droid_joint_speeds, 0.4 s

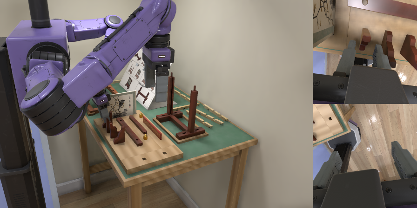R joints 171 90 41 122 -2 -158 106, 349 -383 363, 0 0 -100, 0 -100 0, 94. L joints 96 23 55 141 -97 -87 162, 256 74 54, 20 4 -98, 19 -98 0, 34. Torso joints 845. Base. Camera 141 -1060 653, 27 86 -43, 96 -29 3

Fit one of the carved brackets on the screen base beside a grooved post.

[0.00, 0.00, 0.01, 0.00, 0.00, 0.00, 0.00, 0.00, -0.14, -0.02, -0.09, -0.10, -0.19, 0.02, 0.01, 0.64, 0.000, 0.000, 0.000, 0.000]
